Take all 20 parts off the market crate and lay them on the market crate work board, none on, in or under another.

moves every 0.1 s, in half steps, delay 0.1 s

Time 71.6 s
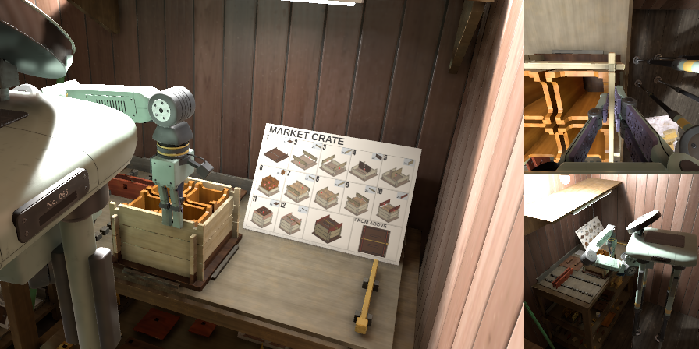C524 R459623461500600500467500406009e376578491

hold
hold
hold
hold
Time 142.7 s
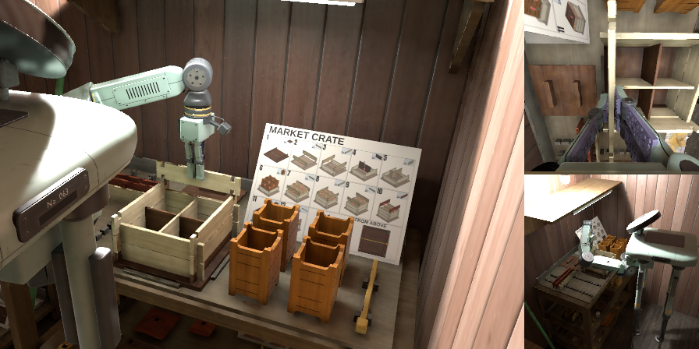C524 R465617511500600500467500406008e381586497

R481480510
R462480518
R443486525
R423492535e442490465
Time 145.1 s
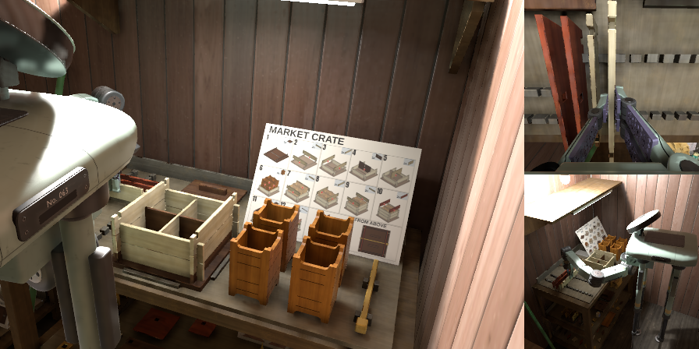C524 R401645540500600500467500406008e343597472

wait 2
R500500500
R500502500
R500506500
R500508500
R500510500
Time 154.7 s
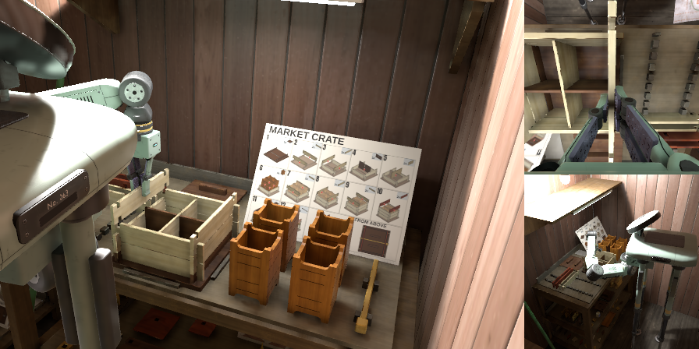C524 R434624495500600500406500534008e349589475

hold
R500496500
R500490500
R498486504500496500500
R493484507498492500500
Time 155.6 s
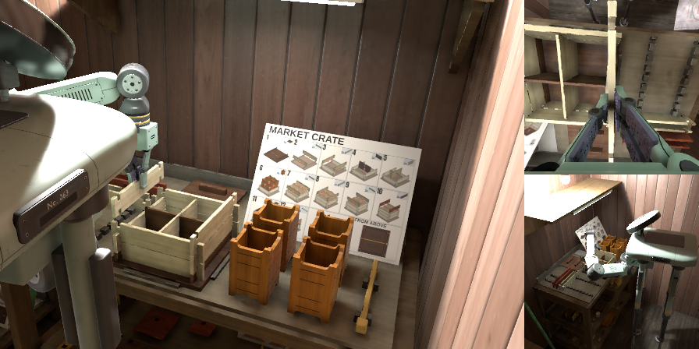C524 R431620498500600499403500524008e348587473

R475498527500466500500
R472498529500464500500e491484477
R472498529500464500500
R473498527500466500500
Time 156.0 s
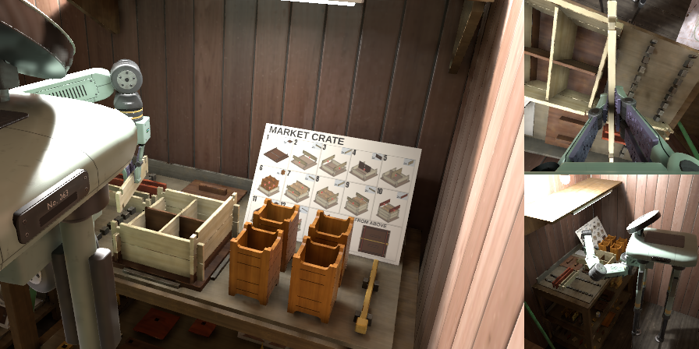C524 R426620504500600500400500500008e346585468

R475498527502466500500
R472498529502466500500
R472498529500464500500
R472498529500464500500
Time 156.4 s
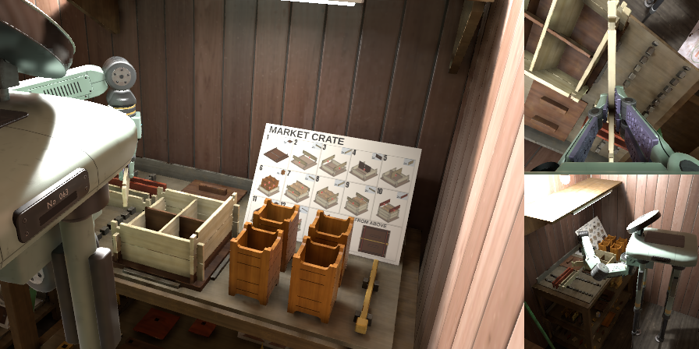C524 R419619510500600500404500472008e344583464

R474500529500466502500
R474502529500466500500
R474504531500466500500
R474506531502466500500e499486488
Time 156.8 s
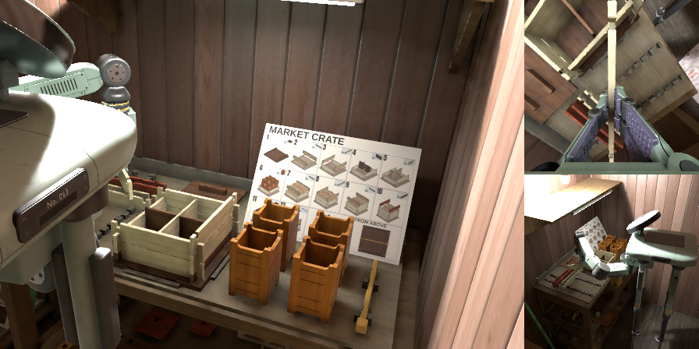C524 R413620516501600499414500448008e344581462

R474506531502466502500
R474504531502464500500
R474506529500466500500
R474506531500466500500e499510506
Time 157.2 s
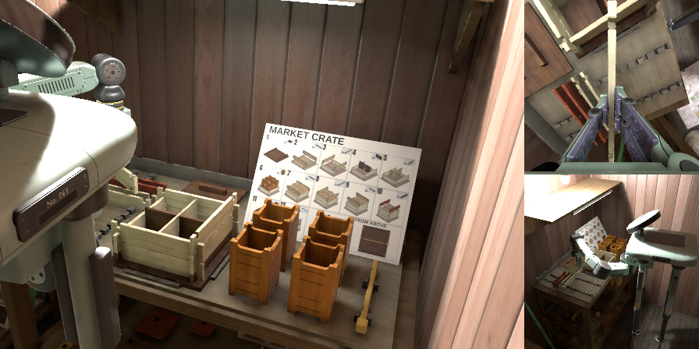C524 R409621522500600500428500431008e344579461

R476510529500466500500e496524514
R476518529500466500500e495524511
R475534527500466500500
R477548523502470500500
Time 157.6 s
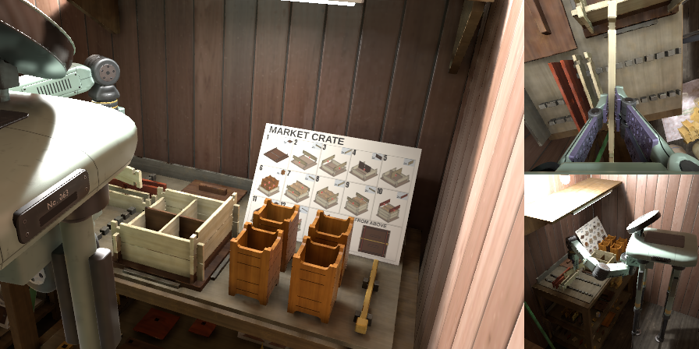C524 R403623529500600499447500415008e344582463

R482562518502476500500
R486570514500482500500
R493564509500488500500
R497554506
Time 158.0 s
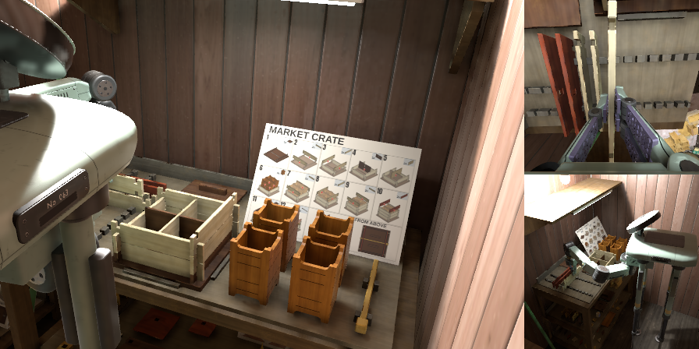C524 R399635533500600500464500407008e342587463

R498540502
R500530500
R500518500500498500500
R500510500
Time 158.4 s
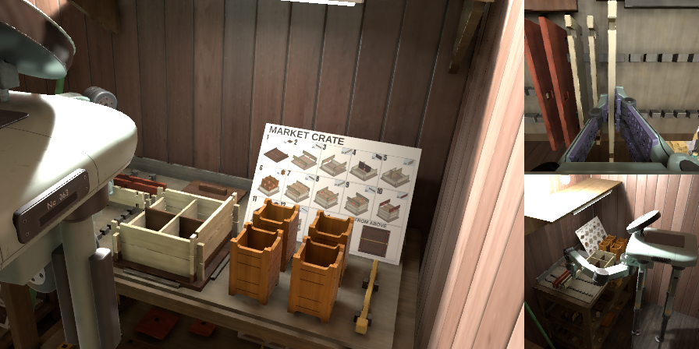C524 R398645533500600500466500406008e340591464

hold
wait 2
R500500500
R500502500
R500506500
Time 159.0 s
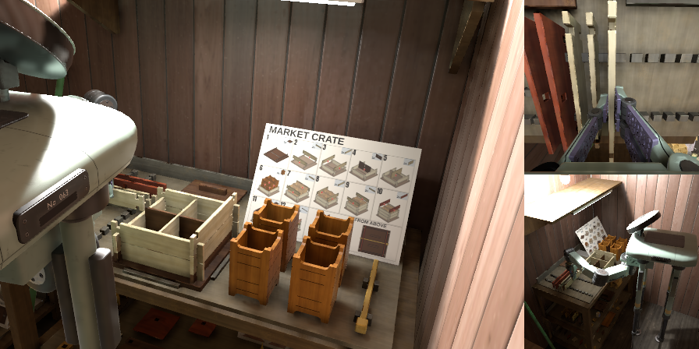C524 R398646533500600500467500406008e340591464

R500508500
R500510500
R500510500
R500510498
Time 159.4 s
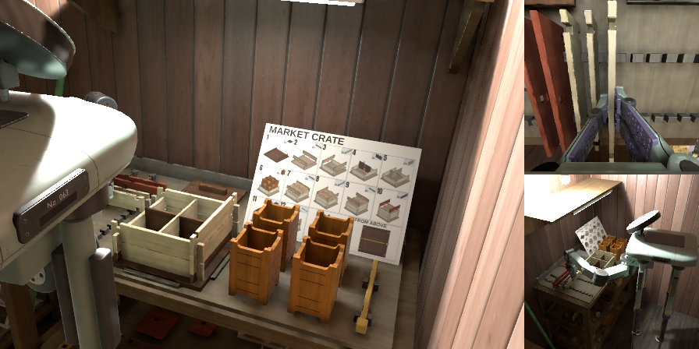C524 R398648534500600500467500406008e340592464

R500510500
R500512500
R500512500
R500510500
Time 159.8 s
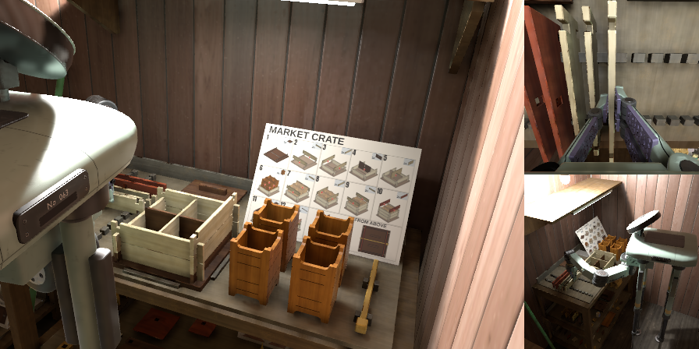C524 R398650533500600500467500406008e340593464

hold
R500502500
hold
hold
hold
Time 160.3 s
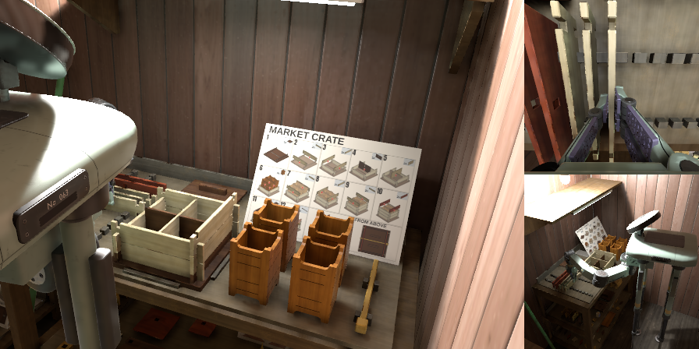C524 R398652533500600500467500406008e339594464

R500500500500500500514
R500500500500500500509
hold
hold
hold
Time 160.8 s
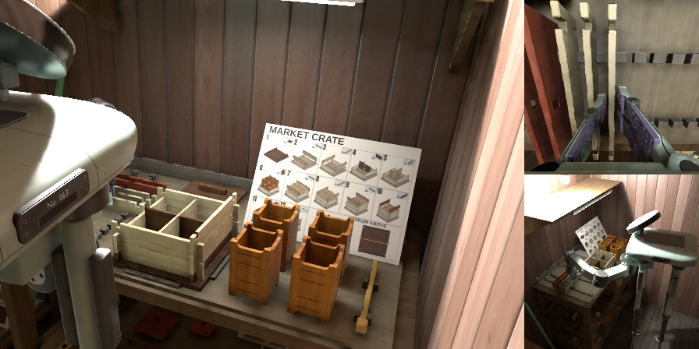C524 R398652533500600500467500406017e339594464

hold
R500494500
R500484500
R502472500
R504460498500502500500
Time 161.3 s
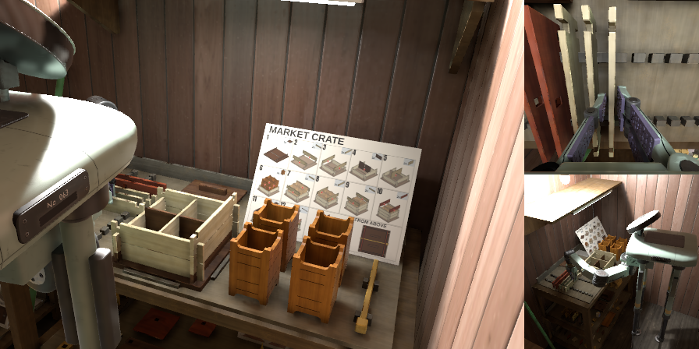C524 R398649533500600500467500406017e340593464

R511450493500508500500
R518444486500514500505
R529444477500522502500
R538444472500530500500
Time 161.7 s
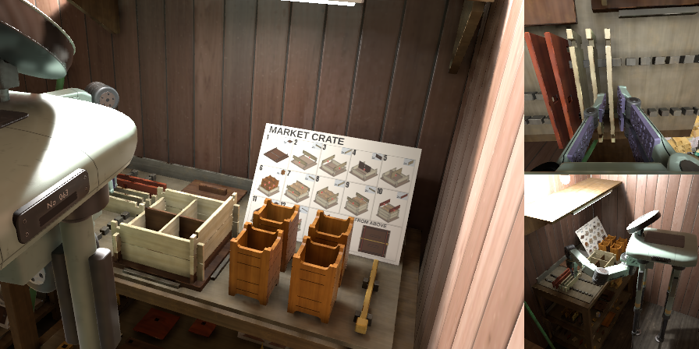C524 R401639531500600500460500408021e341589464

R544448469500534500500
R546448465500536500500
R549450463498536500500
R550454466498536500500
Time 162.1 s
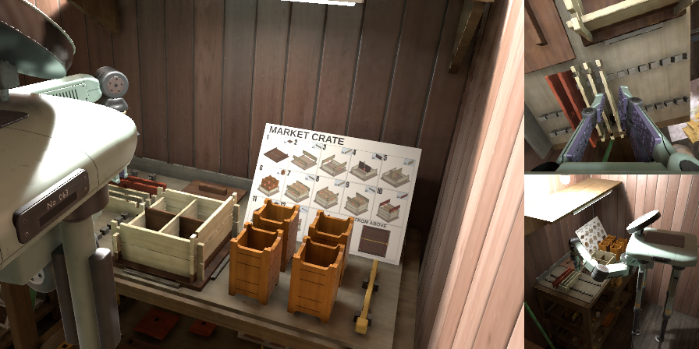C524 R412626524500600500436500423022e345584466

R553460464500536500503
R557470460500536500503e522482517
R561480457498536500503
R563490457498534500496
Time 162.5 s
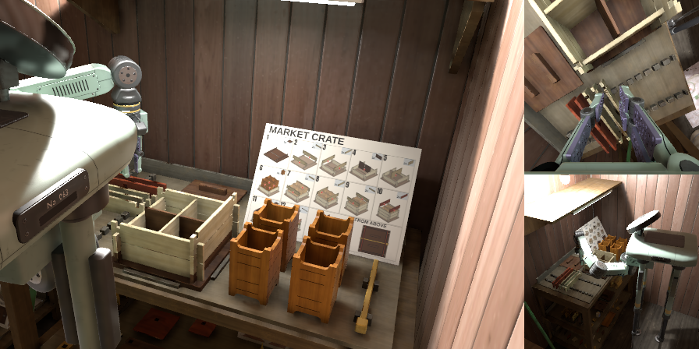C524 R422620517500600501421500439026e348581468

R563494457500536500500
R562496455500536500500
R562496455498534498500
R564496455498536498500
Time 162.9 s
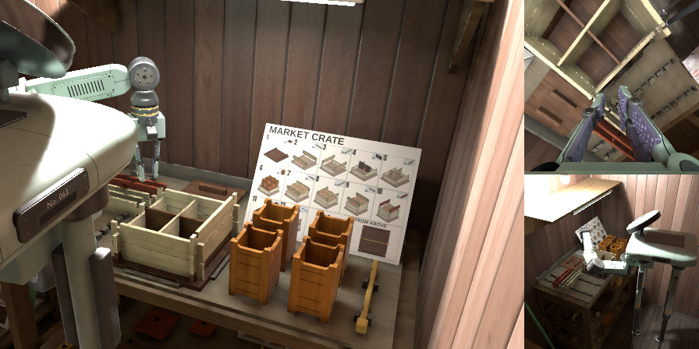C524 R437619506500600500407500464021e355580476

R564496453500536500500e539490531
R564496453500536500500e543486529
R568496454500536500500e549488532
R570500454498536498500e554492535
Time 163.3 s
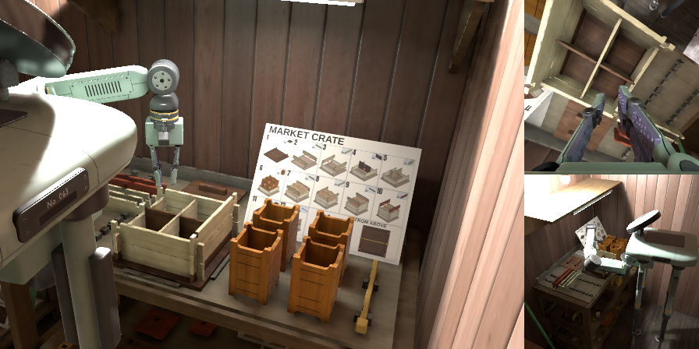C524 R449618498500600500401500487021e361578481

R574500450498536500500e567508550
R579500449500536500500e580518560
R580502451500534498500
R578506451500534498500
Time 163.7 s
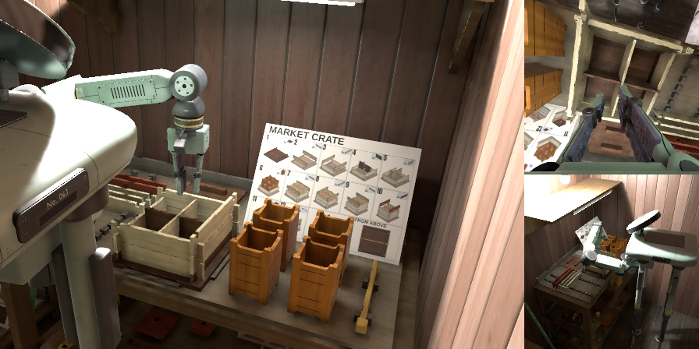C524 R465618487499600500401499513021e376579491

R565510457498528500500
R554514466498524500500
R532518482500514498500
R519520490500508498500
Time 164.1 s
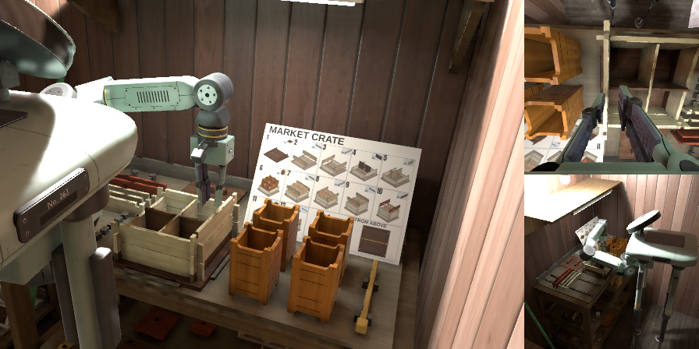C524 R478620479499600500405499532021e391578496

R506516497
R502512498
hold
hold
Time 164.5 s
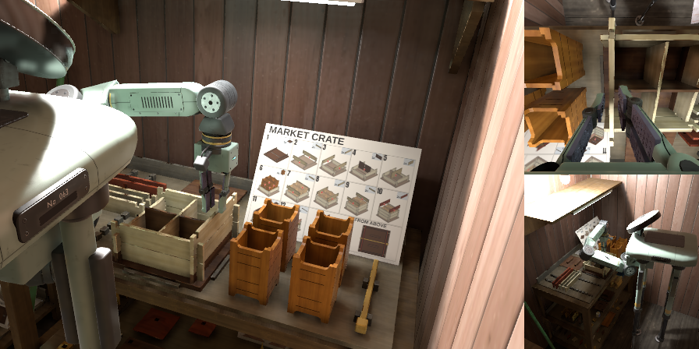C524 R480623478500600500406500534021e393579498

hold
R500506500
R500512500
R500518500
R500522500
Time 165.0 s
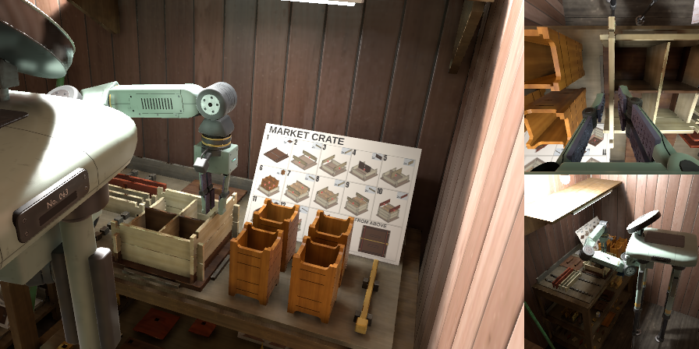C524 R480624478500600500406500534021e393580498

R500526500
R500526500
R500520500
R500514500
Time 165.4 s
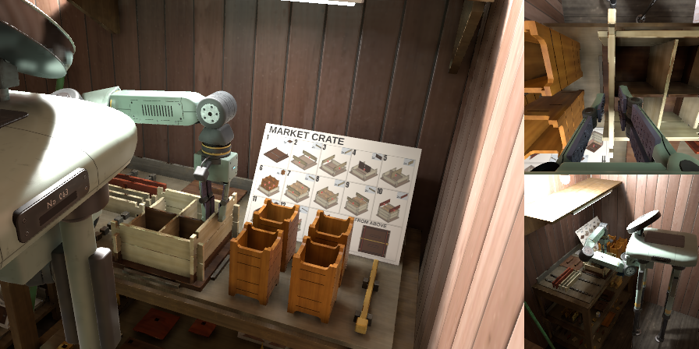C524 R480629478500600500406500534021e392582499

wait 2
R500500500
hold
R500500500500498500478
hold
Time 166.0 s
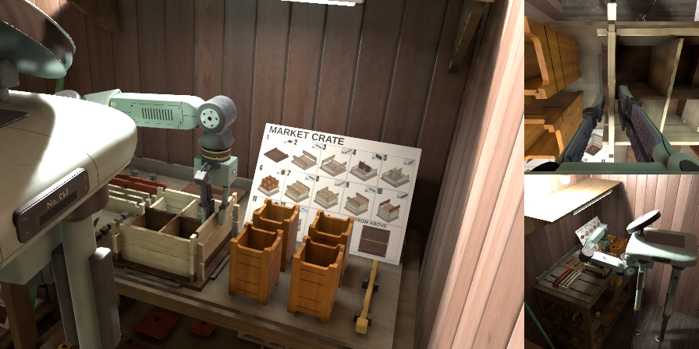C524 R480631478500600500406500534021e392583499

hold
hold
hold
hold
